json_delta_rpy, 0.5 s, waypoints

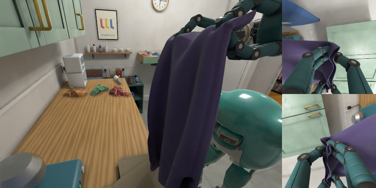R 580 14 1415, 98 -20 -9, -5 18 -98, 0, tips 0 -11 145, 12 4 147, -12 3 146. L 605 132 1435, 98 -19 -9, 6 -19 98, 0, tips 0 11 146, 12 -5 148, -12 -3 146. Base. Camera 810 264 1433, -41 -80 -44, -90 44 3

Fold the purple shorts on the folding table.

{"right": {"position": {"x": -0.5, "y": -1.7, "z": 0.5}, "rotation": {"roll": 0.1, "pitch": -0.1, "yaw": 0.0}, "thumb": {"thumb_x": 0.0, "thumb_y": 28.1, "thumb_z": -16.6}, "index": {"index_x": 0.0, "index_y": -22.0, "index_z": -13.0}, "middle": {"middle_x": 0.0, "middle_y": -20.0, "middle_z": -11.6}}, "left": {"position": {"x": -0.5, "y": -1.9, "z": 1.1}, "rotation": {"roll": 0.2, "pitch": -0.4, "yaw": 0.0}, "thumb": {"thumb_x": 0.0, "thumb_y": -30.9, "thumb_z": -18.6}, "index": {"index_x": 0.0, "index_y": 24.9, "index_z": -13.8}, "middle": {"middle_x": 0.0, "middle_y": 20.3, "middle_z": -11.6}}, "base": {"forward": 10.6, "left": -55.3, "turn_left": -1.8}}
